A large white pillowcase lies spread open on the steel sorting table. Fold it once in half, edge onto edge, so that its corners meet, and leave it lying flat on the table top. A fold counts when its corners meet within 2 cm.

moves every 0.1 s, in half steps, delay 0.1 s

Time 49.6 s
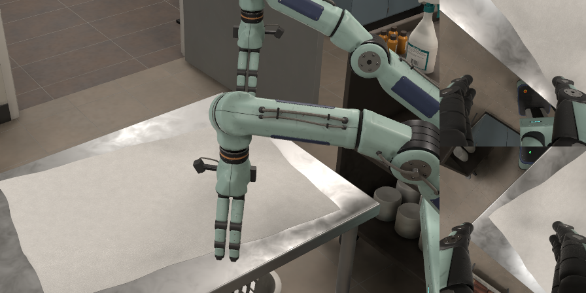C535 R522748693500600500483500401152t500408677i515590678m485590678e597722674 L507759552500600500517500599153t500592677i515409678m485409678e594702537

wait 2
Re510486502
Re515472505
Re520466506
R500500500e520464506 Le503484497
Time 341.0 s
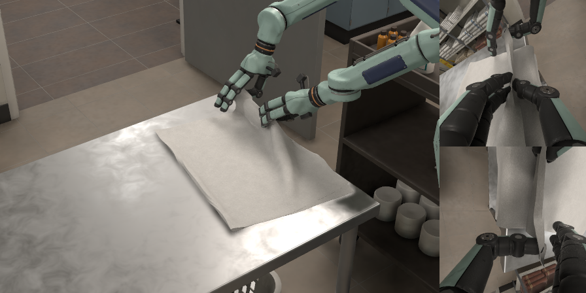C535 R519793731468592479425462446036t500532631i515591678m485591678e617686726 L535786700431562538571548551000t500506677i515493679m485495679e647693638

R491494517
hold
Li500521489
hold
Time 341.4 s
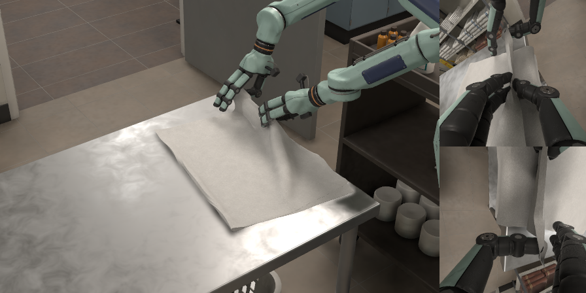C535 R519794732468592479425462445037t500532632i515591678m485591678e616687726 L535786700431562538571548551000t500506677i515493680m485495679e647693638

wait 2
R494492514
R494492517
R492494518
R492494518
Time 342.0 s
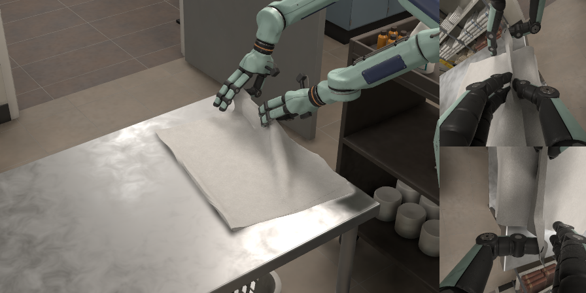C535 R518794733468592479426462445037t500532632i515591678m485591678e616687726 L535786700431562538571548551000t500506677i515492680m485495679e647693638

R492492518
hold
hold
Rt500501497
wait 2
R492490518
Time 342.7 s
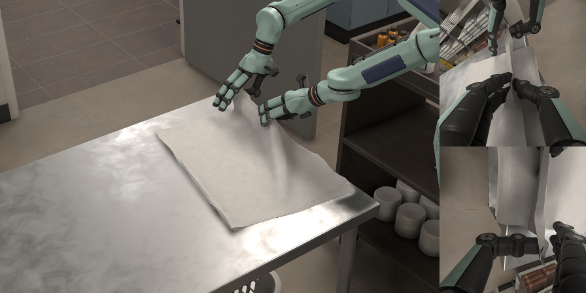C535 R518794733468592479426462445037t500531632i515591678m485591678e616687726 L535786701431562538571548551000t500506677i515492680m485495679e647693638

R492490521
R492492521
R493492522
hold
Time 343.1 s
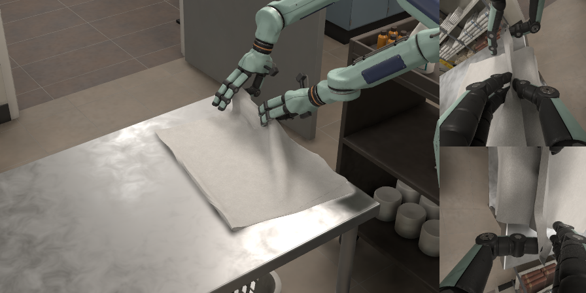C535 R518794734468592479426462445037t500531632i515591678m485591678e615688726 L535785701431561538571548551000t500506677i515492680m485495679e647693638

hold
hold
hold
R492492521
R491492522
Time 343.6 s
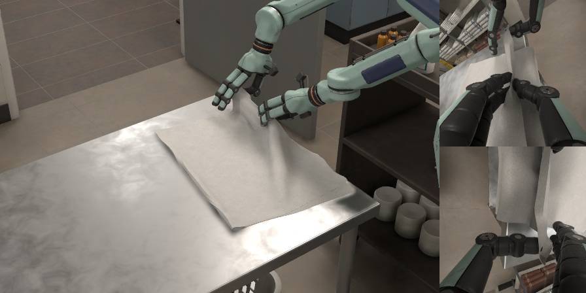C535 R517794734468592479426462445037t500531632i515591678m485591678e615688726 L535785701431561538571548551000t500506677i515492680m485495679e647693637

R489492524
R489490524
R492490524t500502497
R493490522
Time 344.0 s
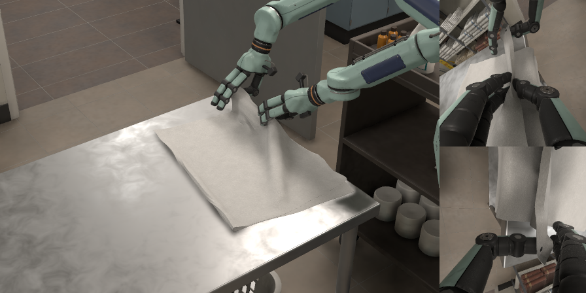C535 R517794735468592480426462445037t500531633i515591678m485591678e615689726 L535785701431561539571548551000t500506677i515491680m485495679e646693637

hold
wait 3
R503490509
R510490496
R515490489t500501497
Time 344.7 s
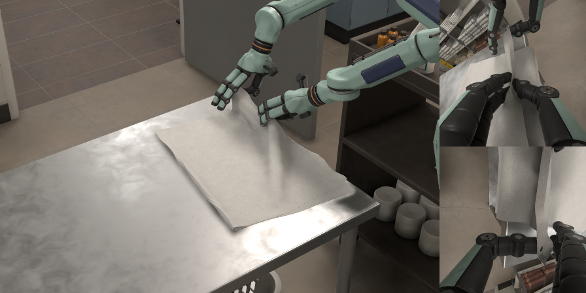C535 R518794733467592480426462445036t500532632i515591678m485591678e616687726 L535786700431562538571548551000t500506677i515492680m485495679e647693638

R516490485
R519494480
R519496474
R520496471t500501498
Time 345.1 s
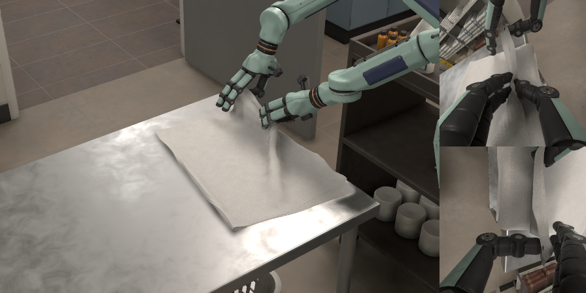C535 R522792729468592479425462447036t500532631i515591678m485591678e618683726 L536787699431562538571548551000t500506677i515493679m485495679e648693638

R517498471
R511500482t500500498
Rt500500499
hold
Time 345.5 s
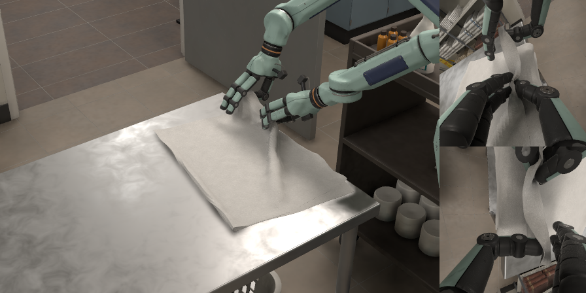C535 R524792725469592478424462447036t500533629i515591678m485591678e619680726 L536787699431562538571548551000t500506677i515493679m485495679e648693638

R500500497
hold
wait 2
R497496494496498498500 L499498499
R496490487490494495500 L496498496
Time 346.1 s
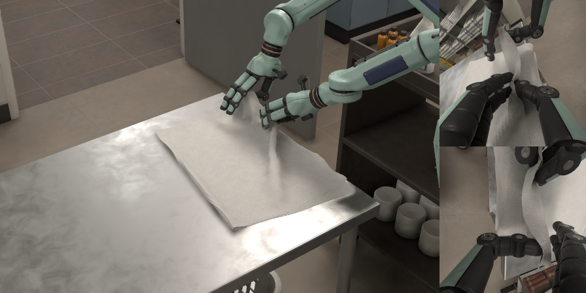C535 R524792725469592478424462447036t500533629i515591678m485591678e619680726 L536787699431562538571548551000t500506677i515493679m485495679e648693638

R495486480485492492500 L495500494
R494482476481490491500 L492502494
R491478470476488492500 L490500493
R491476467475488491500 L489500491
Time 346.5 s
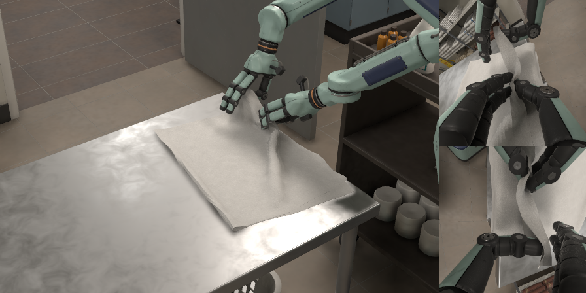C535 R523789720476590465425459447036t500533629i515591678m485591678e616686726 L535787698431562538571548551000t500506677i515493679m485495679e647693638

R493474463474488489500 L489500491
R494474462474488489500 L489500494
R494476464475488491500 L489500494
R496478469478488491500 L490500495
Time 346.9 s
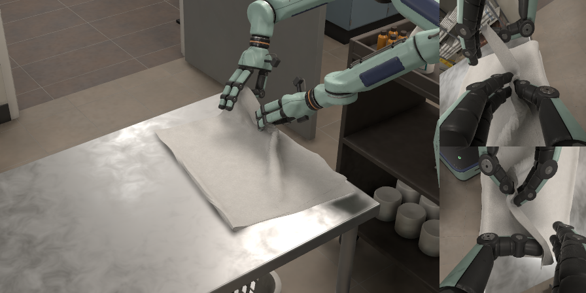C535 R522783712486583447427455449036t500533629i515591678m485591678e610695724 L532786696431562538571548551000t500506677i515493679m485495679e645693637

R497482476482490492500 L493500495
R496488481486494494500
R499494490 L499500499
hold
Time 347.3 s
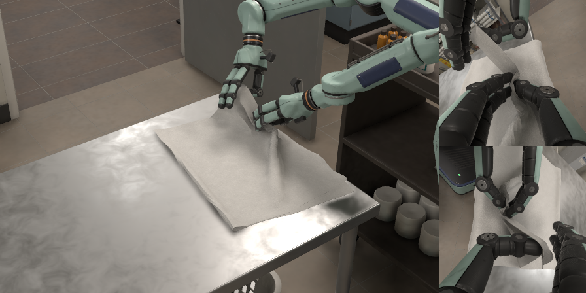C535 R521780707493577437428452450036t500532630i515591678m485591678e606700722 L531786696431562538571548551000t500506677i515493679m485495679e644693637

hold
hold
Rt500487521
Rt500486521
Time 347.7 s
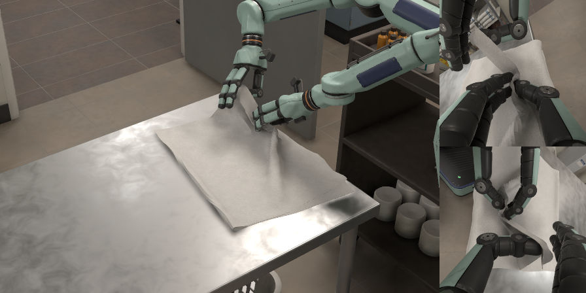C535 R521780707493577437428452450038t500531634i515591678m485591678e606700722 L531786696431562538571548551000t500506677i515493679m485495679e644693637

Rt500485521
Rt500481519
Rt500480518
Rt500478516
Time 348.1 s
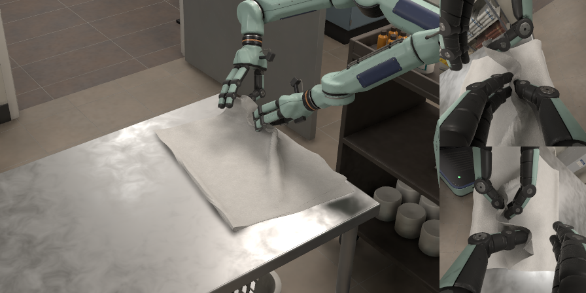C535 R521780707493577437428452450060t500508662i515591678m485591678e606700722 L531787696431562538571548551000t500506677i515493679m485495679e644693637

Rt500476513
Rt500478510
Rt500483506
hold
